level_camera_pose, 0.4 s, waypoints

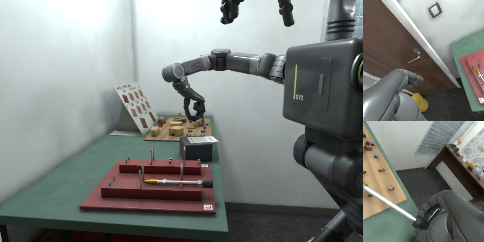R 54 214 1037, -1 100 3, 91 0 40, 19, tips 15 29 124, 23 63 125, 6 63 125, -10 42 56, -22 42 51. L 131 -83 432, 0 100 0, 97 0 25, 96, tips 15 12 123, 21 -106 124, 4 -106 125, -13 -107 122, -28 -104 102. Base. Camera 361, 0 22 98, 100 0 0
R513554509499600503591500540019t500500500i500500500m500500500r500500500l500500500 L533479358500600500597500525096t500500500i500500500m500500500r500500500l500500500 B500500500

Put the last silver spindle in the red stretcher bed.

R516554480495600504565500576004t504532486i498484494m499483492l501499500
